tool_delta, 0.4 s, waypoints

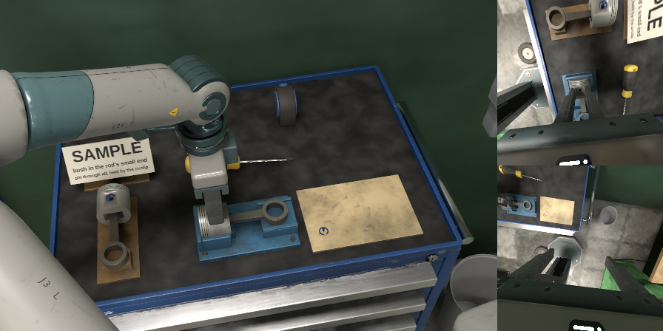R 328 478 461, 0 100 0, 99 0 16, 128. L -87 741 527, 0 100 0, -17 0 99, 24. Camera 817, -3 77 64, 100 4 0

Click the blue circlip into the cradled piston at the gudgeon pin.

R500500500500500500500 L489498490500500524500
